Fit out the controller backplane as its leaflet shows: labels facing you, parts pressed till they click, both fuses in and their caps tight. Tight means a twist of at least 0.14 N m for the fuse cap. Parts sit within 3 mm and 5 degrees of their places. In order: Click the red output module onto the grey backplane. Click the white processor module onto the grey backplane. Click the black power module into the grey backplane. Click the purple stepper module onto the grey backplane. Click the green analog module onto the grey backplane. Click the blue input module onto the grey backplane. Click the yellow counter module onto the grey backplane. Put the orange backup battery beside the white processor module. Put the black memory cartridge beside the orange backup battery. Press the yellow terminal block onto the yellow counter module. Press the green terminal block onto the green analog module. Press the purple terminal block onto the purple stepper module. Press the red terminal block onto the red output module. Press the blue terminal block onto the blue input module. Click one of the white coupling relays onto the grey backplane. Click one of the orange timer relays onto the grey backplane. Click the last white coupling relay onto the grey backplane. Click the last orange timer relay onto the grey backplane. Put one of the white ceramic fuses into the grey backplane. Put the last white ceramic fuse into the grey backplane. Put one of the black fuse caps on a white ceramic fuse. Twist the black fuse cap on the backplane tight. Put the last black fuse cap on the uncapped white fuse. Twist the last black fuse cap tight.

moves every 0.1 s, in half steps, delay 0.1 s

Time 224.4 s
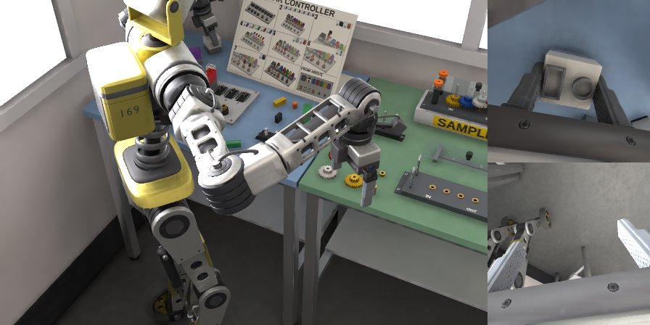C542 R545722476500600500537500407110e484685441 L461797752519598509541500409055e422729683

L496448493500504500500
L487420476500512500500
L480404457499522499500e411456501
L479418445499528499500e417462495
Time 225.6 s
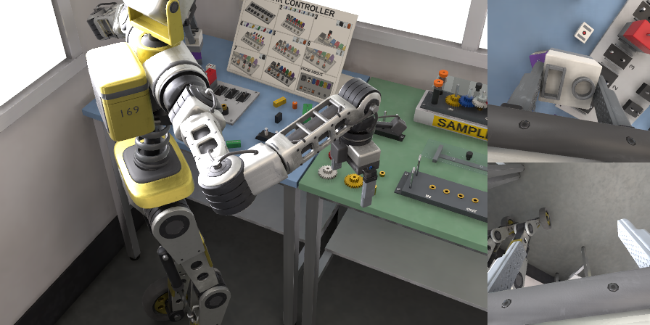C542 R544722476500600500537500407110e484685441 L447775717520598496479501402055e384731669

L467556426500538500500
L479548456499522499500e483522463
L490532482499510499500e497518480
L497514494500504500500
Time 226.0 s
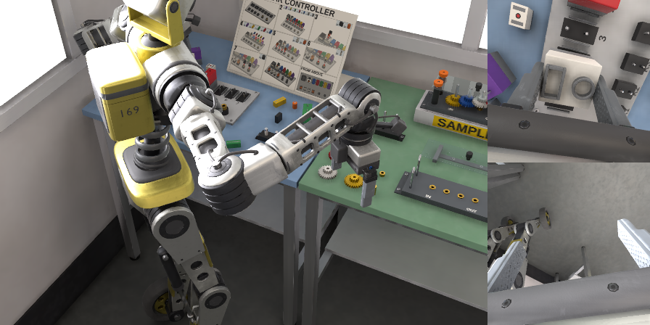C542 R544722476500600500537500407110e484685441 L439787701518598491452500412055e376736657

hold
hold
L499508501
L497518500
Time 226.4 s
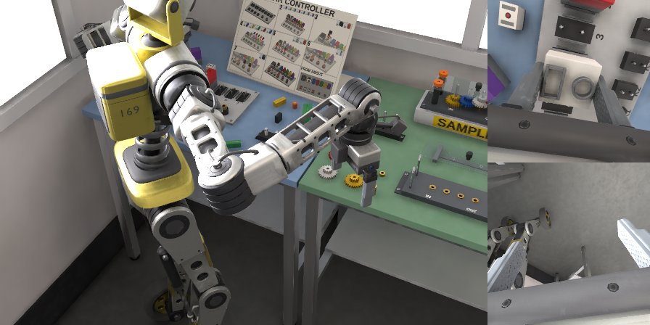C542 R545722476500600500537500407110e484685441 L439788700518598490451500413055e376737656

L497520500497500500500
L500518500
L501516501500500500500
L500514500
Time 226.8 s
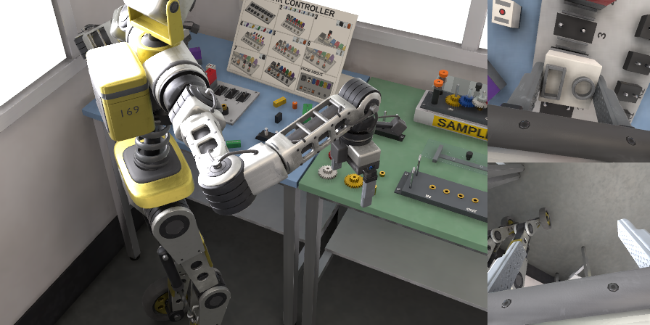C542 R544722476500600500537500407110e484685441 L439792700518598489451499413055e377738656

L500518500
L500520500
L500524500
L497528500
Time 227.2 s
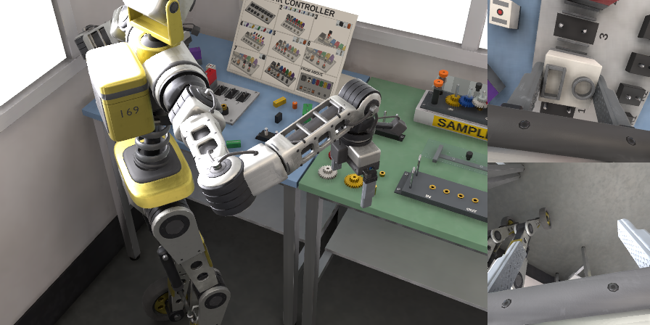C542 R544722475500600500537500407110e484685441 L439794700518598489450500413055e377738656

hold
hold
L499514501
L499506501
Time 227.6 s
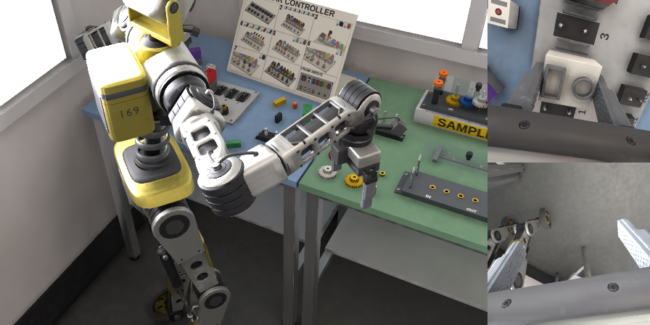C542 R544722475500600500537500407110e484685441 L439795700518598490450500413055e377739656

L500500500
L500496500
hold
hold
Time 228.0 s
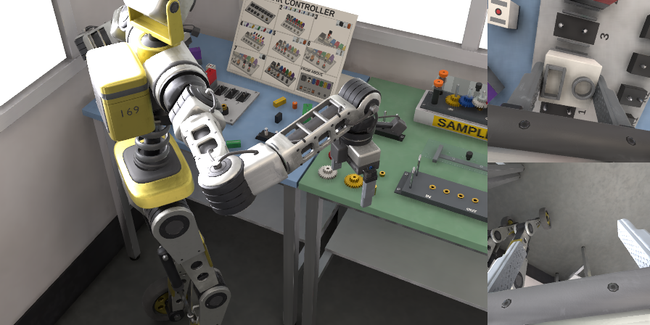C542 R545722476500600500537500407110e484685441 L439795700518598490450500413055e377739656

L499496501500500500515
L499496501500500500510
hold
hold
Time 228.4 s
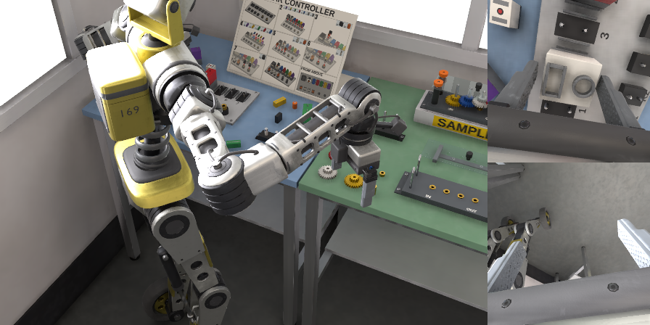C542 R545722476500600500537500407110e484685441 L439794700518598490450501413065e377739656

L501498499
L500480497
L499458496500500500508
L490442487
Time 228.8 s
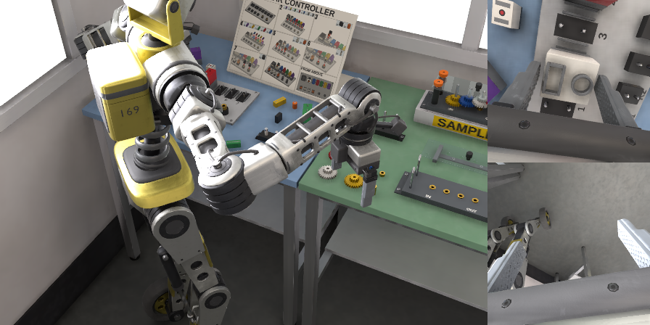C542 R545722476500600500537500407110e484685441 L439791700518598490451500413065e376738656

L480436474
L461450452
L444472429499502501500
L430496412
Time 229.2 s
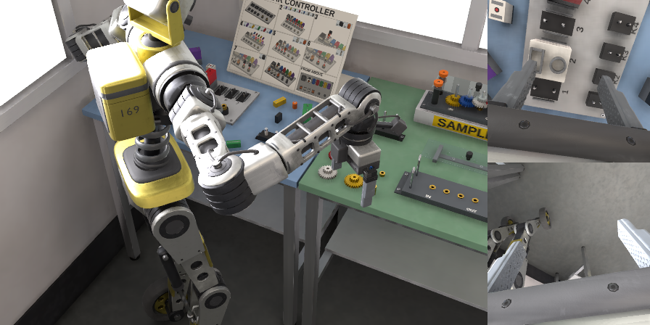C542 R545722476500600500537500407110e484685441 L433780692518598490450500413073e372736652

L424512406499502499500
L421520403499504499500e465510363
L423520405e484512356
L428518408499502501500e502512357
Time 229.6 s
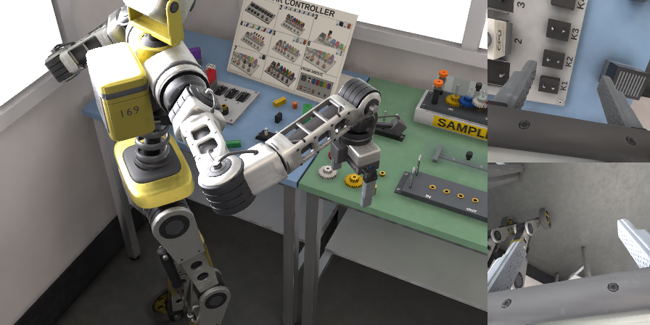C542 R544722476500600500537500407110e484685441 L417782672518598490449501414073e362737627

L435516418499502501500e506498370
L449512437e515498401
L468508459e520506432
L485506479e514508466
